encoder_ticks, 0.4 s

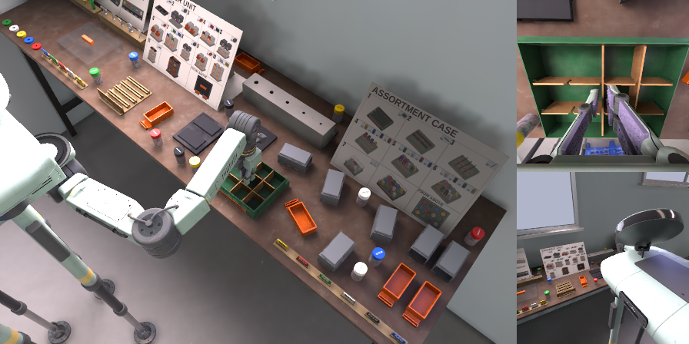R joints 87 98 -85 100 -81 94 14, 638 -298 40, 0 0 -100, 1 -100 0, 13. Torso joints 585. Base. Camera 127 -807 1143, 41 37 -83, 67 -74 0
3033,3163,1084,3189,1124,3116,2204,13,585,0,0,2048

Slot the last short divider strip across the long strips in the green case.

3033,3172,1095,3182,1136,3124,2200,13,586,0,0,2048
